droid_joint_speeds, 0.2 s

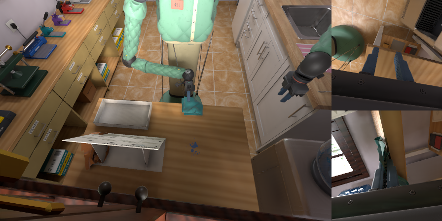R joints -2 24 -72 119 -74 -72 -8, 406 62 11, 99 5 -16, -16 -1 -99, 4. L joints 25 92 -40 128 82 -77 -50, 507 515 228, 0 0 -100, 100 3 0, 33. Torso joints 820. Base. Camera 1025 19 868, -52 -10 -85, -11 99 -5

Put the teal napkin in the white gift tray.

[-0.03, -0.05, 0.09, 0.18, 0.34, -0.07, -0.32, 1.00, 0.00, 0.00, 0.00, 0.00, 0.00, 0.00, 0.00, 0.70, 0.000, 0.000, 0.000, 0.00]
